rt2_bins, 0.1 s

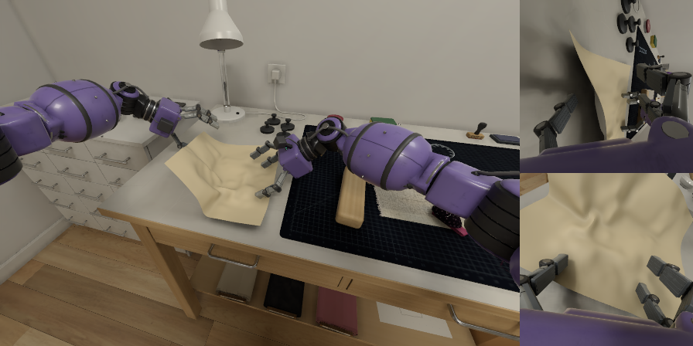R 664 159 18, -11 76 -64, 95 26 14, 128. L 754 361 81, 41 -70 -59, 30 -51 81, 110. Camera 196 22 429, 75 21 -63, 26 -96 0

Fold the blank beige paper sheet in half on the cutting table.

0 128 128 128 128 128 128 0 128 124 126 134 132 123 70
